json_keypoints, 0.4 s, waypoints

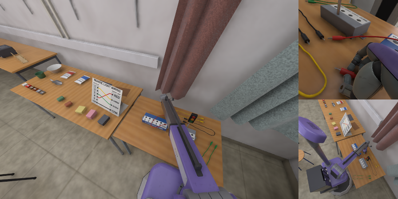R 658 205 -4, 16 -37 -92, -91 -41 0, 0, tips 18 36 104, 19 58 104, 7 32 74, -8 28 68, -16 31 60. Base. Head 23 49. Camera 28 203 926, 61 26 -75, 39 -92 0
{"arm": {"points": [638.4, 249.1, 106.0, 667.3, 209.3, -3.9, 649.1, 201.1, -3.9], "thumb": [18.4, 35.8, 103.9], "index": [19.2, 58.2, 103.8], "middle": [6.8, 32.1, 74.4], "ring": [-7.8, 28.5, 67.9], "little": [-16.5, 30.6, 59.6]}, "base": [0.0, 0.0, 0.000], "head": [0.401, 0.849]}

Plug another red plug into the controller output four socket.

{"arm": {"points": [638.3, 250.1, 113.6, 667.5, 209.2, 4.1, 648.9, 201.1, 4.1], "thumb": [18.1, 38.2, 102.6], "index": [19.9, 53.5, 101.5], "middle": [6.8, 33.1, 72.4], "ring": [-7.8, 28.5, 64.9], "little": [-15.9, 30.7, 59.8]}, "base": [0.2, 0.7, 0.000], "head": [0.399, 0.849]}
